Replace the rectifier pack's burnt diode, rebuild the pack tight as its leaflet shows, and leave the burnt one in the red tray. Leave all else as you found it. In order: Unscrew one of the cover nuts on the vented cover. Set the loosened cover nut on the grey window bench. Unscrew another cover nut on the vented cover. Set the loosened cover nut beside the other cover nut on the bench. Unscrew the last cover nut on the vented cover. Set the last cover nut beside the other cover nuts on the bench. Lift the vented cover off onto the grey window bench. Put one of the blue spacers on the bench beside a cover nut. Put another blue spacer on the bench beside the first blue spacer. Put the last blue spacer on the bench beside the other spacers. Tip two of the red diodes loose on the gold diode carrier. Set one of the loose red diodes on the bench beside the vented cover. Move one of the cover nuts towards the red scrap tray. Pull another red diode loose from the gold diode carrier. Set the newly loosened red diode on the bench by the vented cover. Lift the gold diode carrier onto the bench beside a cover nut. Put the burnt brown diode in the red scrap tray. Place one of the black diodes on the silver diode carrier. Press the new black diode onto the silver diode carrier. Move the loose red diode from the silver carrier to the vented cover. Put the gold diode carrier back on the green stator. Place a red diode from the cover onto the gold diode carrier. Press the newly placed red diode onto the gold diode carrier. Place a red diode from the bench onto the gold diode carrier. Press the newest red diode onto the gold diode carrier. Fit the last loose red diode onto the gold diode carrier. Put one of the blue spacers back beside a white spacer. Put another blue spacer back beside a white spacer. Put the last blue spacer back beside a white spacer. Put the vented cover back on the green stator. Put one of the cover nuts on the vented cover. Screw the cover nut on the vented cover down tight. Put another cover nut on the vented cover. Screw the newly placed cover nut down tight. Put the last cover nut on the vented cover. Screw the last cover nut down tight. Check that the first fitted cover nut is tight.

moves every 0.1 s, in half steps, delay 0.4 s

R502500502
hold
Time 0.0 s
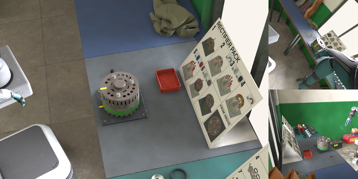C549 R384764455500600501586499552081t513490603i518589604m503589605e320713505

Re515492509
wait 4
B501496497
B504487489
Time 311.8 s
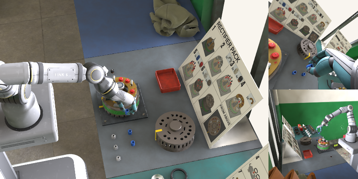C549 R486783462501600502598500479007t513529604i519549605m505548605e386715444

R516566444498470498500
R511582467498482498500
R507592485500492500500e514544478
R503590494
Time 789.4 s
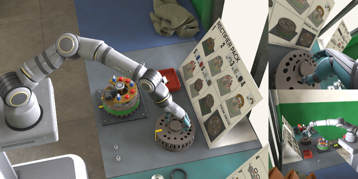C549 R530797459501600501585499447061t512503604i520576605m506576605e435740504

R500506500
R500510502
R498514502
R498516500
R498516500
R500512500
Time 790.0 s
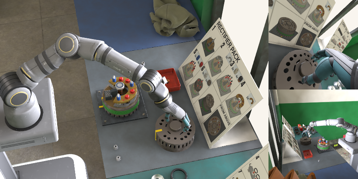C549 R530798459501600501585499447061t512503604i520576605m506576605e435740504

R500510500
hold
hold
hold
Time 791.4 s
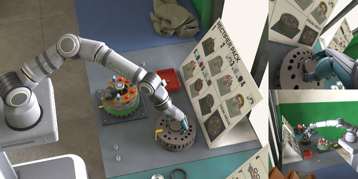C549 R530802460501600501585499447040t512510605i521563605m506563606e436741505

hold
hold
Rt505539484i497477493m500482493
Rt506543480i496475492m499480492
Rt507547477i496473491m499477491
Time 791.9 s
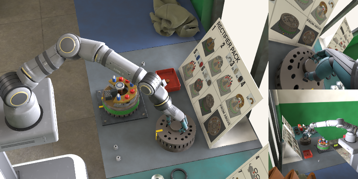C549 R530802460501600501585499447036t512514604i521564605m505563605e436741505

hold
Rt506540483i497476493m500481493
Rt505535488i497480495m500484495
Rt504530491i497482496m500487496
R500496498t504528492i498483496m500488496
R500494498t503527492i498484496
R500488500m500489496
R500482500t504535488i497480495m500485495
R500476500t505542481i497475492m500480492
R500474498t506547477i496472491m500477491
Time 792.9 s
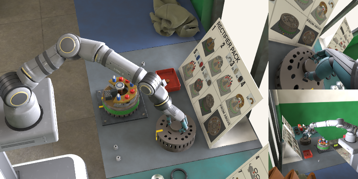C549 R530802460501600501585500447036t512514604i521564606m505563605e436741505

R500478500t507549475i496471490m499476490
hold
Rt507548475m499477490
Rt506545479i499473492m502480492
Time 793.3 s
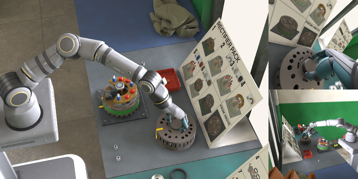C549 R530799460501600501585499447036t512515604i521564605m505563605e435740505

Rt504541482i500475492m502482493
R498496498t503537486i499478494m502484494
R498484498t503534488i498481495m500486495
R496468500t503531490i497482495m500487495
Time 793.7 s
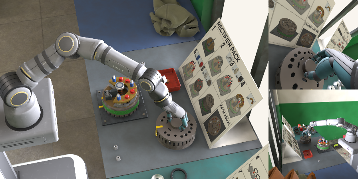C549 R530797460501600501585499447035t513515604i518564605m503562605e435740505

R492448505t503529491m500488496
R487434507t502528492i498483496
R479428512t503531490i498481495m500487495
R474428517t504539485i497478494m500483494
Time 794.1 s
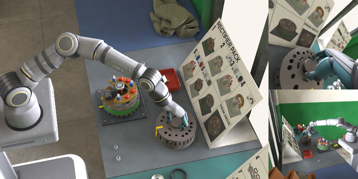C549 R530796460501600501585500447036t512515604i521564606m505562605e435739505

R468432521500498502500t506545480i497474492m500480492
R464438526t507547477i496472491m500478491
R459442530t507547476i496472490
R453448533t508546477i496473490
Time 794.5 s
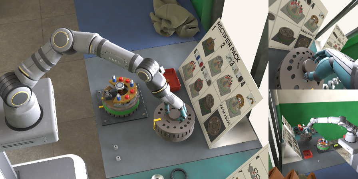C549 R527785462501600501585499447036t511514604i521563605m505562605e432735505

R448456537500498500500t507545478i498473491m499479491
R446466542t507542481i498475492m499481492
R442478544t506538485i497478494m499483494
R440486544t505535488i498480495m499485495
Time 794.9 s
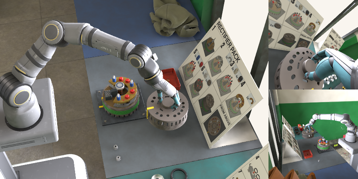C549 R519772468501600501585500448036t511515604i519563605m506562605e422727510

R438492546500498502500t505532489i498481495m499486495
R440494546t504530491i498482495m500487496
R440494546t504528491m500488496
R440494546500498500500t504530491
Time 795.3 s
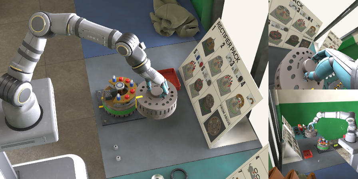C549 R510768475501600501586499449036t511515604i520564606m506562605e414723514

R438496546t504534488i498480494m499486495
R438496546t506544479i497474491m499480492
R446498540t507548476i497472490m499478491
R453498535t508550473i497469488m500475489
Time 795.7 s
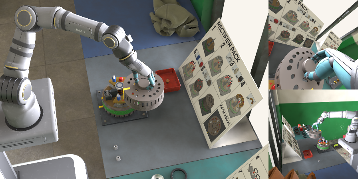C549 R499767483501600501586500449036t512514604i520564606m505562605e401721519

R461500528500498502500e458514518
R462500526t507549475i498470489m498476490
R466502526t506546479i500473491m496479492
R468504523t505542483i501476493m497482494
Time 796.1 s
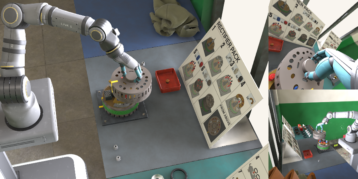C549 R487767492501600501587499450035t512515604i519563605m506562605e386721524

R472504519t504539486i500477494m501485495
R477504514t504536488i500479495m500487496
Rt504532490i498481495m500488496
Rt503529492i498482496m500489497
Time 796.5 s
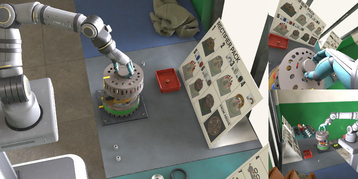C549 R481767497501600501587500451035t512514605i518563605m504560605e381723526

Rt503526493i498484496m500491497
Ri498483496
Rt504536488i498478494m499486495
R500498498t506543482i497474492m499482493
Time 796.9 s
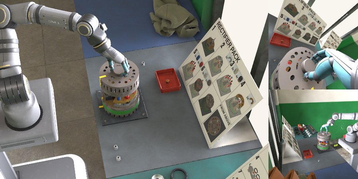C549 R477768499501600501587500451035t512514605i521563606m505561606e376725528

R500498498500502500500t506545480i496473491m499481492
R500498498500506500500i496473491m499480492
R500498496500510500500t507544481
R500500496500512500500t507543482m499481493
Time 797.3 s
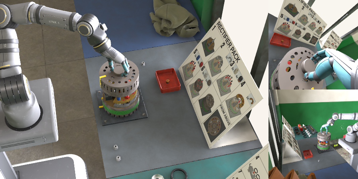C549 R477768499501600501587500451035t511514604i521563606m506561606e376725528

R499502494500514500500t507540485i496476493m499484494
R500506496500516500500t506534489i496479495m499487496
R500510496500514500500t505530492i496482496m500490497
R500514496500510500500t504526494i497483496m500491498
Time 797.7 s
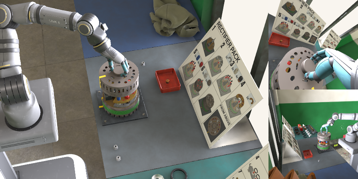C549 R477768499501600501585500447035t511514605i522563606m506560605e376726529

R500520496t503523495i498485496m500493498
R500526498t503521496i498486497m500494499
R500528498t503524494i498484496m500493498
R500530500t504534489i497480494m500488495
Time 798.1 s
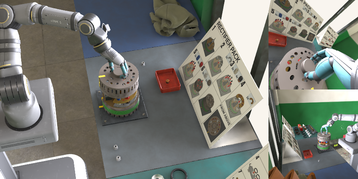C549 R477770499501600500580500440036t512514605i521563606m505560606e377728531

R500528498t505543482i497474492m499483493
R500528500t506547478i497472490m499481492
R502522498t506548476i496471489m499480491
R502516498t507547478m500481492
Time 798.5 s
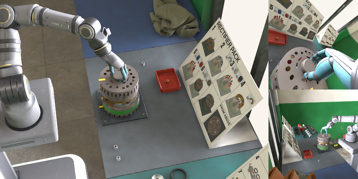C549 R476775498501600500579500439036t513513605i521563606m505561606e377730532

R502508498t507543481i497474491m500483493
Rt504538485i503476493m501486495
Rt499535488i503478494m501488496
Rt499531490i498480495m500490497
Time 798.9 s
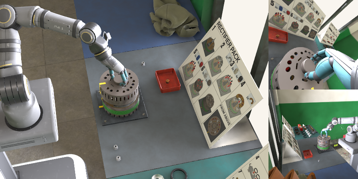C549 R476780498501600500579500439035t512515605i517564606m504560605e377730532

Rt499526493i498483496m500493498
Rt500519496i498486497m500495498
R500500496504496498500t501517497i499487498m500495499
R497502494506492495500t503519496i498486497m500494498e489488491
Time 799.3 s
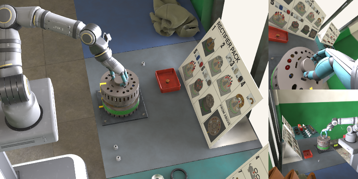C549 R476781498501600500579500439035t514514605i521564606m506560606e378730532

R497504494506492495500t504528493i498482496m499490497
Rt506539485i497476492m499484494
R502500498t507547478i496471490m499480492
Rt508548477i496471489m499480491
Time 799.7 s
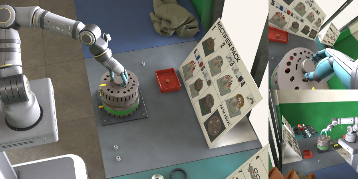C549 R476781498502600502580500440036t511513605i521563606m506561606e377730532

Rt508547478m499480492
Rt507545479i497472490m499481492
Rt507540484i494476492m499484494
Rt507533489i494480494m499488496
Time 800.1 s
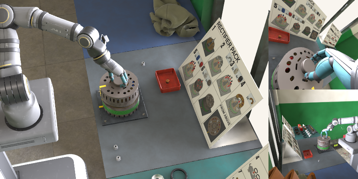C549 R476782498503600503582499442034t511515605i520563606m506560606e376728531

Rt508526494i495483496m499492498
Rt506518496i498487497m500496499
Rt504516497i498488497m500497499
Rt502516497
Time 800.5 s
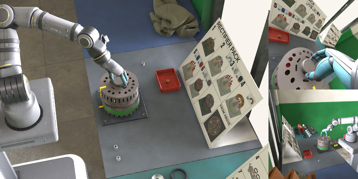C549 R476782498503600503582499442034t510515605i522563606m506560606e376728531

Rt501523495i498483497m500494499
Rt503536488i497477494m500487496
Rt506550475i496469489m499479491
Rt507551472i496468487m499478490
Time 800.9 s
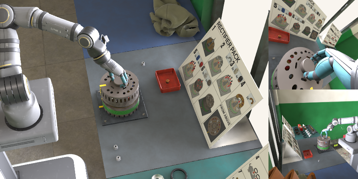C549 R476782498503600503582499442036t514513605i521564606m505560606e376728531

Rt506549475i496469488m499480491
Rt505547477i497469489m500481492
Rt504543480i497472491m501483493
Rt505536486i493476493m501489496
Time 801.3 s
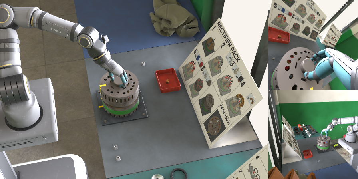C549 R476782498503600503582499442034t513515605i520564606m505559606e376728531

Rt508528491i493479494m502494498
Rt506514497i497483496m500496499
Rt500494505i500497501m500501502
R500504502t499490506i500499501m500502502
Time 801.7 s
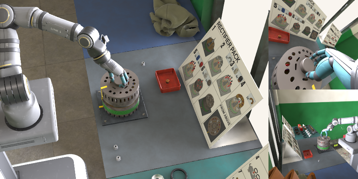C549 R476782498503600503582499442031t510517604i524564606m504557605e376728531

Rt499489505m500502502
Ri500499500
Rt501494502i501499501
Rt501495502i501500501
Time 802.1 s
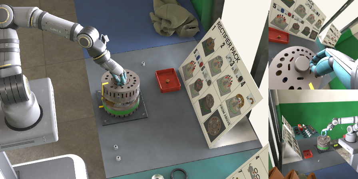C549 R476781497504600503581499442000t514540599i519549604m505548602e376728531

Rm500503502
R500504500t501496501
R500500498t501496501
R500494498t501496501
R500490496t501497501
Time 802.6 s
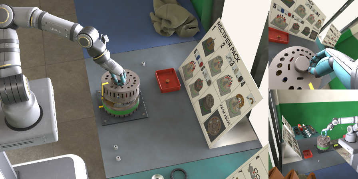C549 R476781497504600503581499442004t512532603i520549605m505548602e376728531

R500484498
R500482498
R502480500t500498500i500501500m501502501
R504480502t500497500i500504500m501503501
R505482506t500495500i500507500m500506501
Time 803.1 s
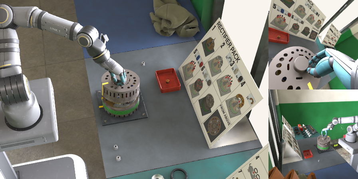C549 R476780497503600503582499442009t512528604i520549605m505550604e376728531

R505488510t500492500i500510500m500508500
R505494510t500495500i500506500m500505500
R505498510t500492500i500509500m500508500
Rt500488500i500512500m500512500
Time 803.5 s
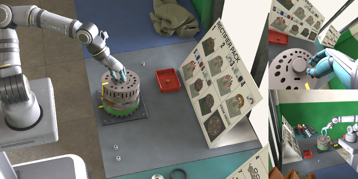C549 R476776498503600503582499442014t512526604i520551605m506553605e376728530

Rt500484500i500516500m500516500
Rt500486500i500514500m500514500
hold
hold
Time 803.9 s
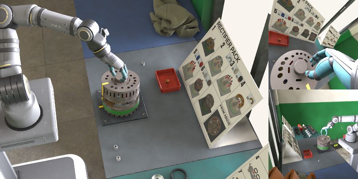C549 R477775500503600503581499442031t512518604i520561605m505561605e376728531

R502500500i500501500
R502500502498496500500
R504500504494492503500
R505502508491488507500
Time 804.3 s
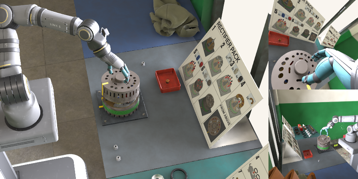C549 R477775500503600503582499442062t512502604i520577605m506577605e376728531

R507502509489486507500
R507504511487484507500
R505504514487482507500
R505504512487482507500
R505506512487482507500e504504504
